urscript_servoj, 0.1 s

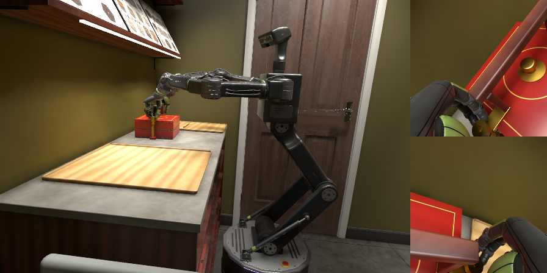R joints 101 23 -107 65 69 -69 72, 678 -184 987, 0 0 -100, 92 -40 0, 16, tips 13 31 124, 24 63 125, 5 61 125, -10 43 56, -22 42 51. L joints 89 17 -83 60 70 -61 26, 673 58 988, 0 0 -100, -94 35 0, 17, tips 14 -31 124, 24 -62 125, 6 -64 125, -10 -43 56, -22 -42 51. Torso joints 405. Base. Camera 289 1425 1196, 7 -97 -22, -100 -8 4
servoj([1.7646, 0.4027, -1.8663, 1.1347, 1.2074, -1.1958, 1.2548]) # right
rq_move(212) # right
set_thumb([0.013, 0.031, 0.124]) # right
set_index([0.024, 0.063, 0.125]) # right
set_middle([0.005, 0.061, 0.125]) # right
set_ring([-0.010, 0.043, 0.056]) # right
set_little([-0.022, 0.042, 0.051]) # right
servoj([1.5525, 0.2997, -1.4470, 1.0554, 1.2274, -1.0717, 0.4542]) # left
rq_move(210) # left
set_thumb([0.014, -0.031, 0.124]) # left
set_index([0.024, -0.062, 0.125]) # left
set_middle([0.006, -0.064, 0.125]) # left
set_ring([-0.010, -0.043, 0.056]) # left
set_little([-0.022, -0.042, 0.051]) # left
set_torso([0.405])
set_base([0.000, 0.000, 0.0000])

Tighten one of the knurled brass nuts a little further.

servoj([1.7655, 0.3942, -1.8667, 1.1289, 1.2061, -1.2131, 1.2787]) # right
rq_move(252) # right
set_thumb([0.021, 0.060, 0.112]) # right
set_index([0.021, 0.048, 0.119]) # right
set_middle([0.006, 0.049, 0.120]) # right
set_ring([-0.011, 0.042, 0.056]) # right
set_little([-0.021, 0.042, 0.051]) # right
servoj([1.5525, 0.3016, -1.4441, 1.0543, 1.2332, -1.0715, 0.4416]) # left
rq_move(250) # left
set_thumb([0.009, -0.060, 0.111]) # left
set_index([0.022, -0.048, 0.119]) # left
set_middle([0.006, -0.050, 0.119]) # left
set_little([-0.021, -0.041, 0.051]) # left
set_base([0.000, 0.000, 0.0002])
